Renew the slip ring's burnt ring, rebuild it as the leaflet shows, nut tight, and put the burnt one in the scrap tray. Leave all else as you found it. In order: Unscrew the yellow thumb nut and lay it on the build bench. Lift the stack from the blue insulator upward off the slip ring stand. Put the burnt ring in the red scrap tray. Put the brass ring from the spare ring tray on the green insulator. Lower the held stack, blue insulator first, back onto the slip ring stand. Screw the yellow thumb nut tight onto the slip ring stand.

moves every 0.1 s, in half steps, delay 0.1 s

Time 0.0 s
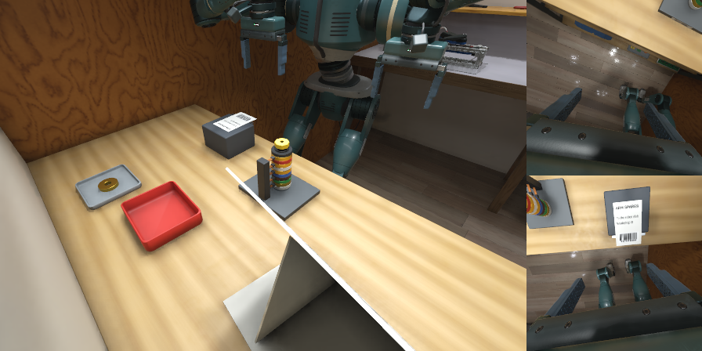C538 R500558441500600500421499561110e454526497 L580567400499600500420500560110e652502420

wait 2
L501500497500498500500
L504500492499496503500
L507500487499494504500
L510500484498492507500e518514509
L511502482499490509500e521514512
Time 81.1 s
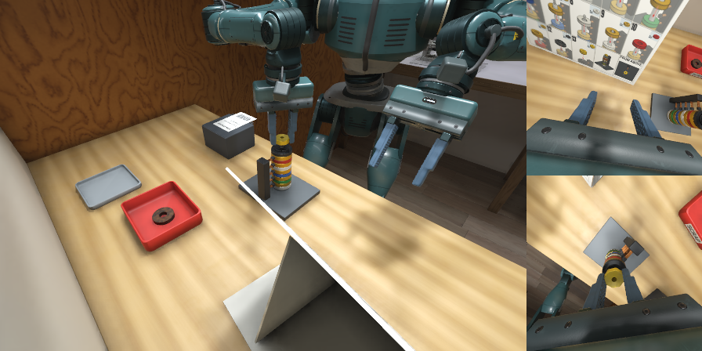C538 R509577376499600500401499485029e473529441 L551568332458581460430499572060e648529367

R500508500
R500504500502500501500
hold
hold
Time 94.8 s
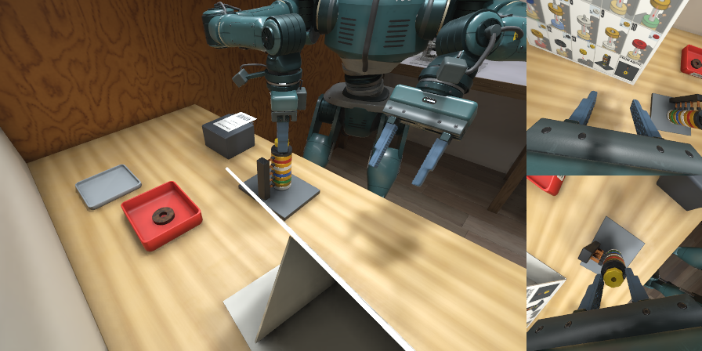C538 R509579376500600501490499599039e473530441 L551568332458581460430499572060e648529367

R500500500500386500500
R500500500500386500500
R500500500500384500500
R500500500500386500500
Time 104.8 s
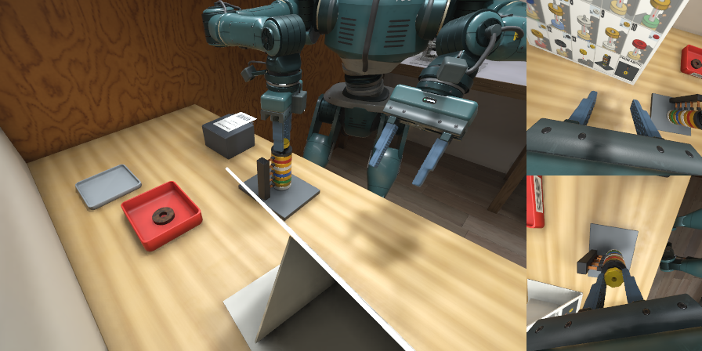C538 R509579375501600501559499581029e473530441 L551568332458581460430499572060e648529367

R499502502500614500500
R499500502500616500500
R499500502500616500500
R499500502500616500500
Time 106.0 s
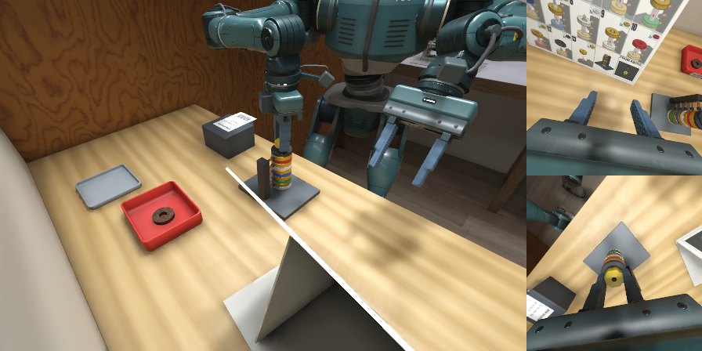C538 R508579376500600499502499400029e473531441 L551568332458581460430499572060e648529367

R502502501500612500500
R502502501500598500500
R502502501500578500500
R502502501500544500500
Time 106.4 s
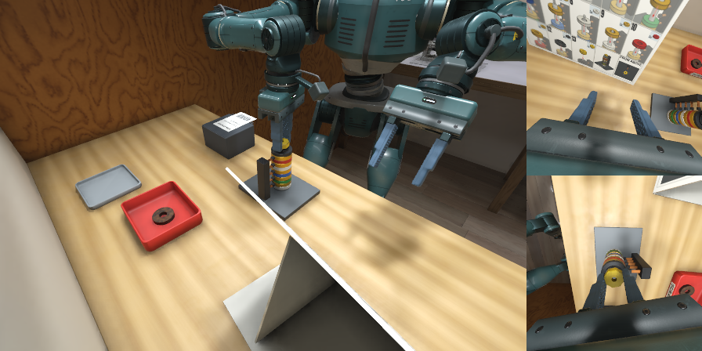C538 R509579376499600499437499422029e473532441 L551568332458581460430499572060e648529367

R502502501500516500500
hold
hold
R502502501500500500514
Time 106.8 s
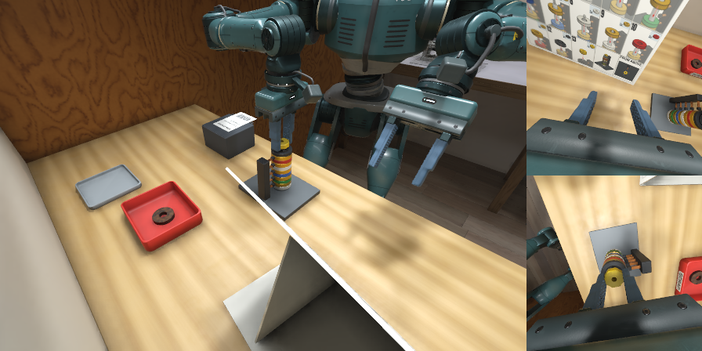C538 R509579376499600499431499427029e473532441 L551568332458581460430499572060e648529367

R502502501500500500510
R500500500
hold
R498498499500494500500
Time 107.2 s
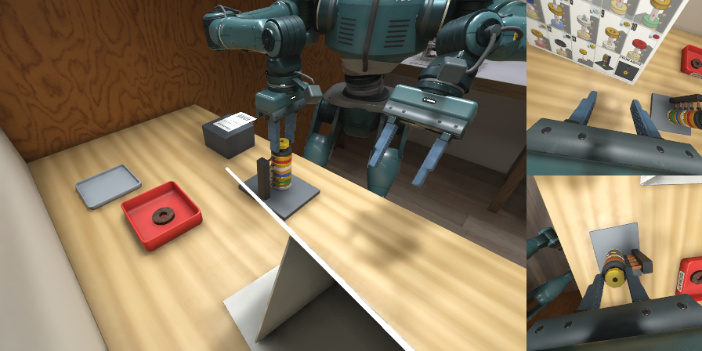C538 R509579376499600499431499427039e473532441 L551568332458581460430499572060e648529367

R500500500500470500500
R500500500500442500500
R500500500500414500500
R500500500500396500500
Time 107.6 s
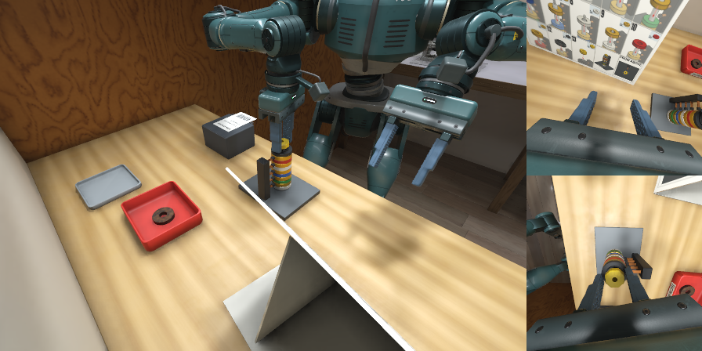C538 R509579376500600499463499407039e473532441 L551568332458581460430499572060e648529367

R500500500500386500500
R500500500500384500500
R500500500500384500500
R500502500500386500500
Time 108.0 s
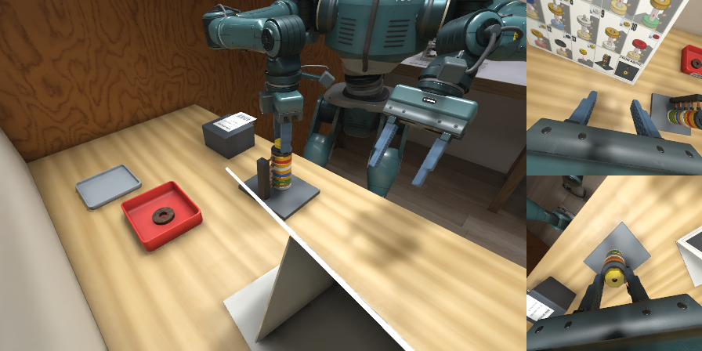C538 R509579376500600499543499410039e473531441 L551568332458581460430499572060e648529367

R500500500500386500500
R498500499500384500500
R498500499500384500500e498488499
R500500500500384500500
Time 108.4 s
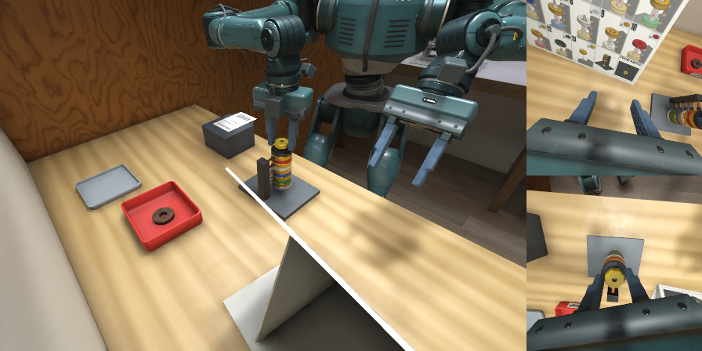C538 R508579376501600500596499471039e473530441 L551568332458581460430499572060e648530367

R500498500500386500500
R500498500500386500500
R500500500500384500500
R500500500500384500500
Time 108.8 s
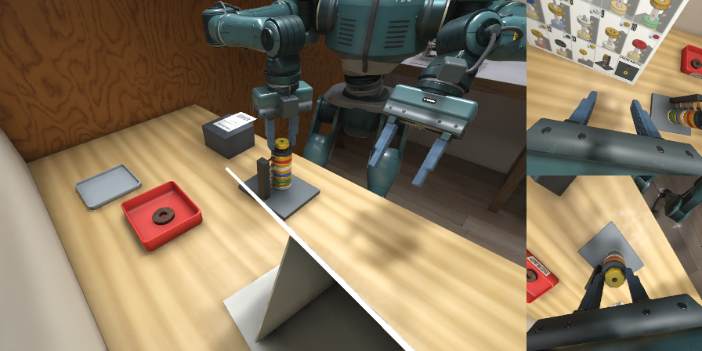C538 R508579375500600500586499551039e473530441 L551568332458581460430499572060e648530367

R500500500500384500500
R501500498500386500500
R501502498500386500500
R500502500500384500500
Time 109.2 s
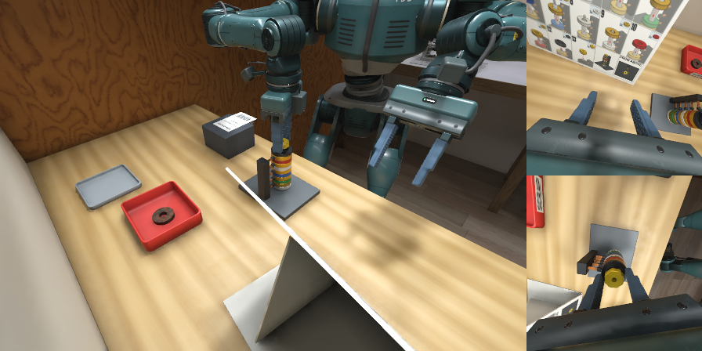C538 R509579375500600501531499595039e473530441 L551568332458581460430499572060e648530367

R500500500500384500500
R500500500500384500500
R500500500500386500500
R500500500500386500500
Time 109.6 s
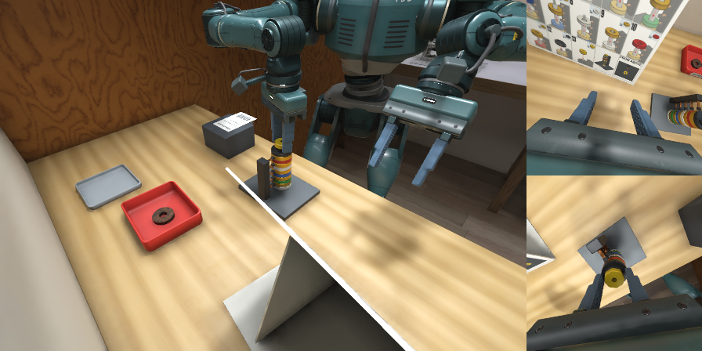C538 R509579376500600500442500581039e473530441 L551568332458581460430499572060e648530367

R500500500500384500500
R500500500502386501500
R500500500502402501500
R500498500500424500500
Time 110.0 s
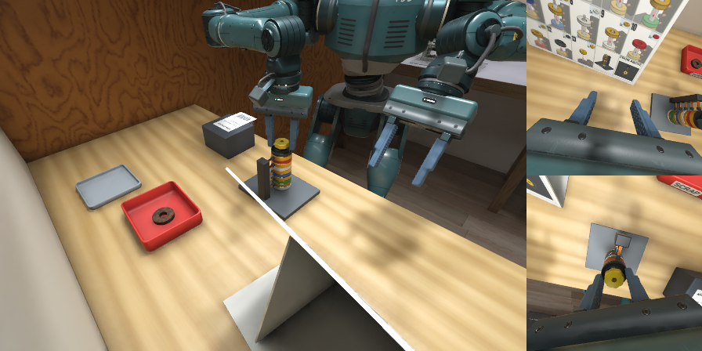C538 R509579376499600500401499516039e473530441 L551568332458581460430499572060e648530367

R500498500500456500500
hold
hold
R500500500500500500461
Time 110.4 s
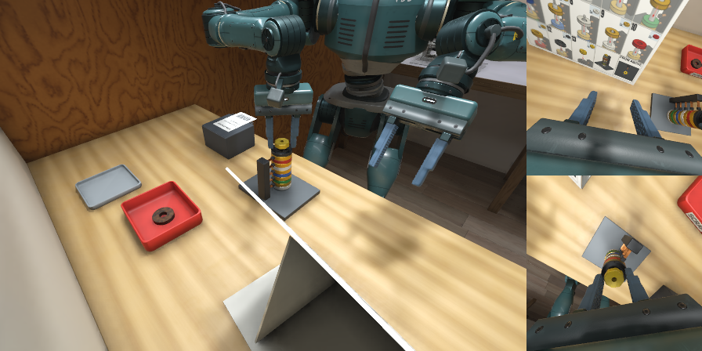C538 R509579376499600500400499497039e473530441 L551568332458581460430499572060e648530367

hold
hold
hold
R500500500500504500500
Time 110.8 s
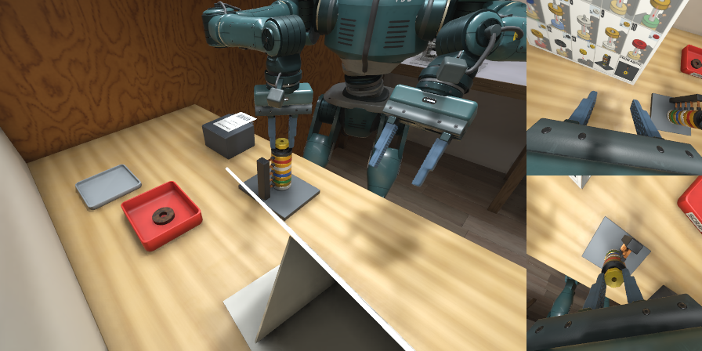C538 R509579376499600500400499497029e473530441 L551568332458581460430499572060e648530367

R500500500500528500500
R502500501500556500500
R502500501500582500500
R500502500500600500500
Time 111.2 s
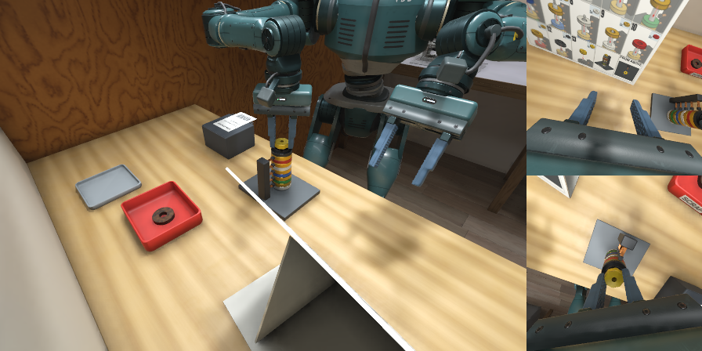C538 R509579376499600500403499523029e473530441 L551568332458581460430499572060e648530367

R500502500500608500500
R499502502500610500500
R499502502500610500500
R500502500500612500500e497492500
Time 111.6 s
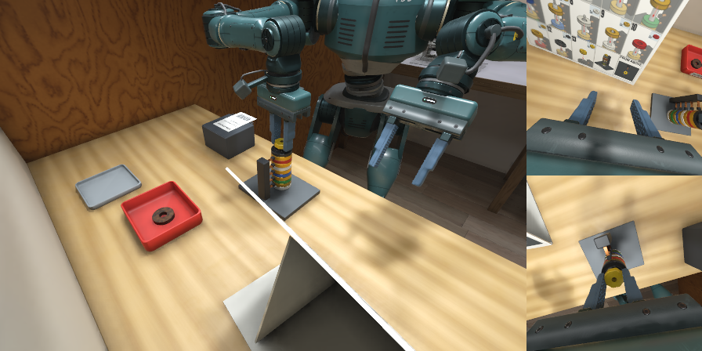C538 R509579376500600501446499584029e473530441 L551568332458581460430499572060e648530367

R500502500500612500500
R500500500500610500500
R499500502500610500500
R499500502500610500500
